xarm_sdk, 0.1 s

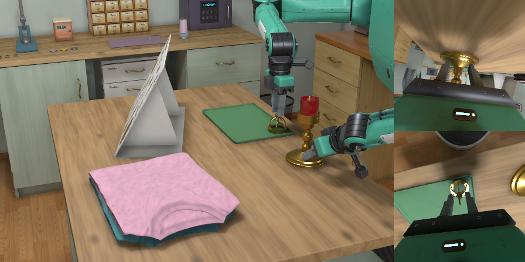R 456 42 72, 0 0 -100, -32 95 0, 30. L 381 282 33, 36 -71 -61, 89 46 0, 45. Camera 639 1604 646, 4 -92 -38, -100 -4 -2
right.set_servo_cartesian([455.7, 42.4, 71.5, -179.9, 0.0, -161.2])
right.set_gripper_position(231)
left.set_servo_cartesian([380.8, 282.2, 32.7, 179.7, 52.7, 116.9])
left.set_gripper_position(349)

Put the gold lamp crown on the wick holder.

right.set_servo_cartesian([456.6, 43.2, 64.7, -180.0, 0.0, -161.3])
left.set_servo_cartesian([380.7, 282.7, 25.8, 179.7, 51.9, 116.8])
left.set_gripper_position(348)
